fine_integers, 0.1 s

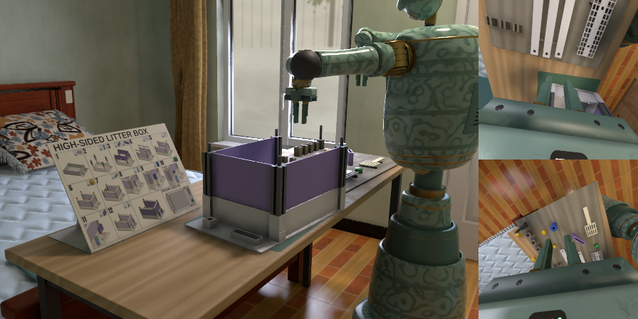R 481 -234 1134, 0 0 -100, -100 0 0, 24. L 346 334 1029, 0 0 -100, -98 -19 0, 24. Base. Camera -746 1544 1265, 75 -62 -23, -64 -77 0
48092,-23385,113434,-22162,22243,39,2420,34618,33352,102852,24197,-20027,-71,2370,0,0,0

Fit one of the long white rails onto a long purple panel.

48088,-23396,113424,-22160,22242,65,2420,38055,30253,100907,24220,-20067,22,2370,0,4,1
